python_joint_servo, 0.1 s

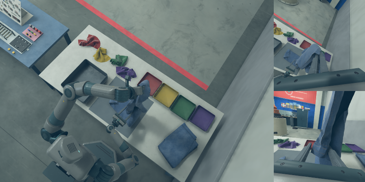R joints 26 18 -72 106 -48 -81 82, 628 -47 1049, 98 -9 -18, -9 -100 0, 70. L joints 137 -3 -86 58 98 -91 104, 642 -125 1728, 64 -12 -76, 45 -74 50, 6. Torso joints 941. Base. Camera 205 -327 2976, 30 16 -94, 59 -80 5
right.servo_j([0.460, 0.317, -1.265, 1.855, -0.840, -1.413, 1.426])
right.gripper.move(0.070)
left.servo_j([2.399, -0.048, -1.493, 1.018, 1.704, -1.589, 1.807])
left.gripper.move(0.006)
torso.move(0.941)
base.move(0.000, 0.000, 0.000)

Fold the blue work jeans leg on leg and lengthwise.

right.servo_j([0.470, 0.312, -1.256, 1.838, -0.829, -1.400, 1.427])
right.gripper.move(0.055)
left.servo_j([2.402, -0.046, -1.492, 1.022, 1.702, -1.587, 1.808])
left.gripper.move(0.004)
